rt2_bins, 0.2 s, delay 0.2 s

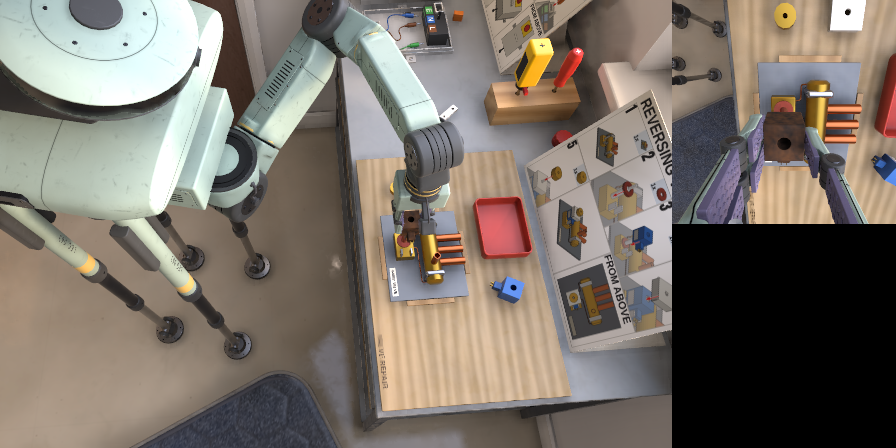R 580 -12 146, 0 0 -100, 97 25 0, 36. Base. Camera 510 -438 1053, -7 39 -92, 98 17 0

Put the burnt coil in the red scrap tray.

0 140 129 131 127 129 108 193 128 128 128
